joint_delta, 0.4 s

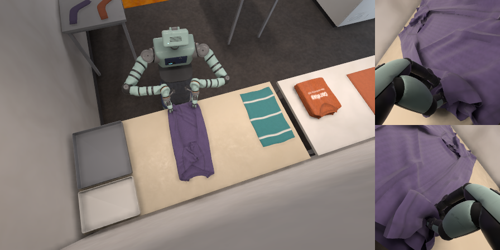R joints 79 58 -63 127 73 -101 110, 511 -109 26, 3 0 -100, 99 13 3, 0, tips 14 36 102, 18 50 105, 3 49 105. L joints 67 47 -49 128 77 -121 114, 498 95 27, 2 0 -100, -100 9 -2, 0, tips 15 -37 102, 19 -50 105, 3 -49 104. Torso joints 136. Base. Camera 1168 -118 1430, -33 8 -94, 18 98 3

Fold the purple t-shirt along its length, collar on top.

R516509507522514481520500t503528484i498476488m501489495 L513516508525522481521499t502475485i497522490m501509496 B500500500
